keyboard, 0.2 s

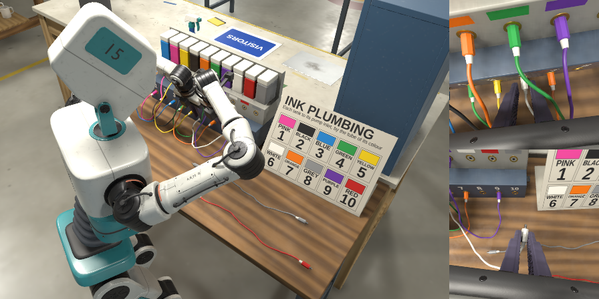R 40 862 1011, 27 93 26, 69 0 -73, 13. L -72 1002 1268, 23 93 29, 78 0 -62, 22. Base. Camera 1071, 2 69 73, 100 -3 0

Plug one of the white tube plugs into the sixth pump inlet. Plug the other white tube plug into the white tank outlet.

R> w1 x13 L> a9 r23 s5
